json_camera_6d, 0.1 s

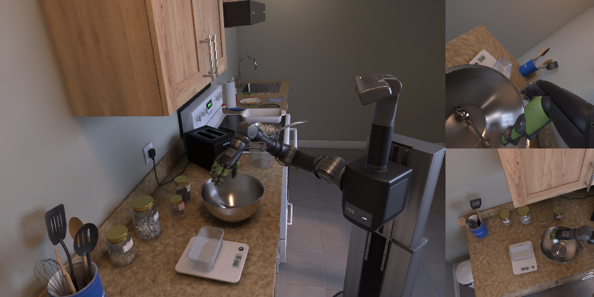R 14 121 1148, -17 90 40, -61 22 -76, 83, tips 16 -1 114, 25 101 109, 6 100 114, -12 98 111, -30 92 94. Camera 756, -7 -91 -41
{"arm": {"position": [0.014, 0.121, 1.148], "rotation": [0.775, 0.378, -0.507, -0.608, 0.224, -0.762], "gripper": 0.083, "thumb": [0.016, -0.001, 0.114], "index": [0.025, 0.101, 0.109], "middle": [0.006, 0.100, 0.114], "ring": [-0.012, 0.098, 0.111], "little": [-0.030, 0.092, 0.094]}}

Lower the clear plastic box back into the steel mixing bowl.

{"arm": {"position": [0.010, 0.124, 1.142], "rotation": [0.762, 0.373, -0.529, -0.627, 0.218, -0.748], "gripper": 0.071, "thumb": [0.016, 0.008, 0.114], "index": [0.025, 0.093, 0.112], "middle": [0.006, 0.091, 0.114], "ring": [-0.011, 0.090, 0.111], "little": [-0.028, 0.084, 0.097]}}
